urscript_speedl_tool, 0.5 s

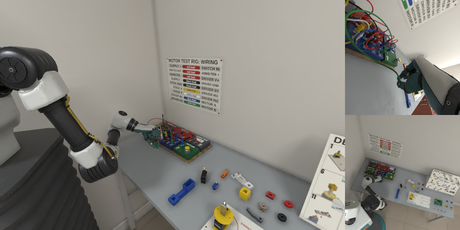R -116 477 717, 37 86 -34, 92 -30 24, 1, tips 15 34 124, 16 55 126, 6 44 67, -10 41 60, -21 40 54. Base. Camera 580, -3 41 91, 100 7 0

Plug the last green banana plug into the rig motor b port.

speedl(in_tool([-0.022, 0.071, -0.038, -0.03, 0.47, 0.53]), a=5)
rq_move(255)
set_thumb([0.000, 0.000, 0.000])
set_index([0.000, 0.000, 0.000])
set_middle([0.000, 0.000, 0.000])
set_ring([0.000, 0.000, 0.000])
set_little([0.000, 0.000, 0.000])
set_base([0.000, 0.000, 0.000])
